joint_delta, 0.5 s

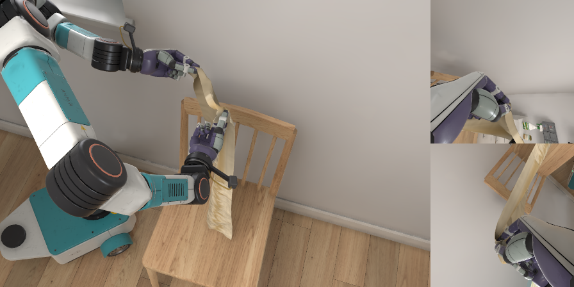R joints 25 94 -80 100 -145 -50 32, 378 -390 1180, 69 60 41, 22 36 -90, 0, tips 19 47 121, 23 61 122, 5 46 122, -8 29 64, -17 31 56. L joints 10 -1 -69 109 138 58 -10, 374 -241 1190, 52 -85 8, -73 -39 56, 0, tips 17 -40 123, 23 -52 120, 8 -49 124, -8 -28 64, -17 -31 56. Torso joints 665. Camera 41 -901 2142, 26 41 -88, 88 -48 3

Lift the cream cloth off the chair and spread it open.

R505520513516480525517500t499515492i499494498m500492496r500500499l500500501 L500500500500501500499500t501478490i498508497m497511494r500500499l500500501
